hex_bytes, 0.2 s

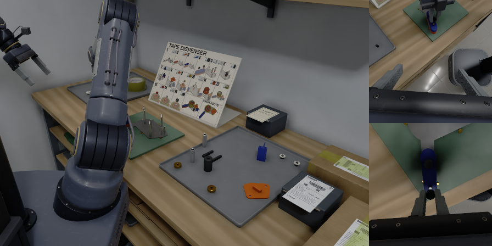R -302 517 1056, 0 100 0, 28 0 -96, 17. L -549 382 1079, 57 82 -4, -7 0 -100, 110. Base. Camera 607, 0 47 88, 100 0 0

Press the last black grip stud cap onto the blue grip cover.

80680480B800800800ED8800800800800800800000800800800
